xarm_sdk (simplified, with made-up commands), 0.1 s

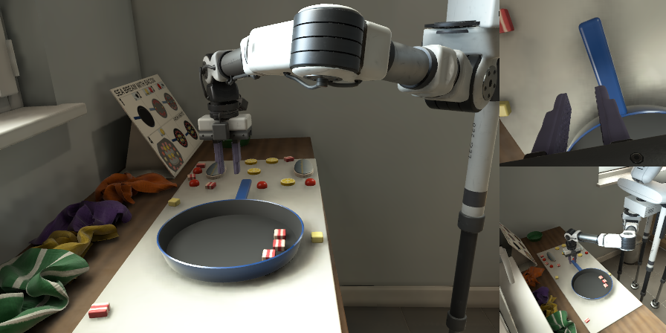R 700 -61 99, -1 0 -100, -99 11 1, 27. Base. Camera 538 806 391, 12 -94 -31, -99 -11 -6
arm.set_servo_cartesian([700.3, -61.3, 99.0, 179.6, -0.1, -96.5])
arm.set_gripper_position(206)
base.move(0.0, 0.0, 0.0)

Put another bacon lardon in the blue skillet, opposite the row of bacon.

arm.set_servo_cartesian([736.2, -111.2, 94.1, 180.1, 0.1, -98.5])
base.move(-0.1, -0.1, 0.0)
